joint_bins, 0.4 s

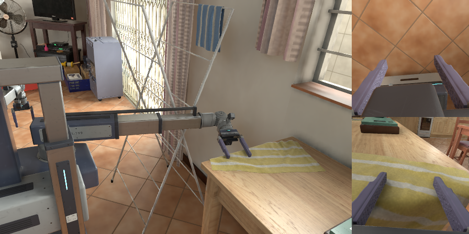R joints 104 165 165 100 93 91, -355 -807 772, -94 29 -18, 30 95 0, 80. L joints -19 120 120 0 -90 19, 654 -42 577, 0 0 -100, 0 -100 0, 80. Torso joints 325. Camera -990 -148 1343, 78 -45 -43, -47 -88 5

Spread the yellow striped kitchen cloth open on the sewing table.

131 114 114 128 106 124 255 128 128 128 128 128 128 255 128
